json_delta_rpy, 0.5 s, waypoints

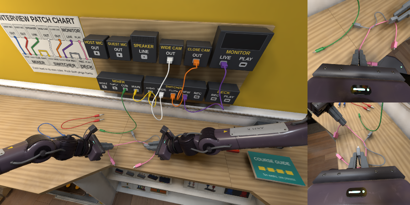R 445 1 67, 31 71 -63, 92 -40 0, 11. L 460 196 55, 40 -51 -76, -79 -62 0, 2. Base. Head -2 44. Camera 137 -2 657, 72 -3 -70, -4 -100 0

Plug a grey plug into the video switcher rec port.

{"right": {"position": {"x": -17.3, "y": -33.1, "z": 13.6}, "rotation": {"roll": -0.4, "pitch": 0.0, "yaw": -0.3}, "grip": 0.00}, "left": {"position": {"x": -2.5, "y": 16.4, "z": 20.4}, "rotation": {"roll": 0.2, "pitch": 0.0, "yaw": -8.0}, "grip": 0.00}}
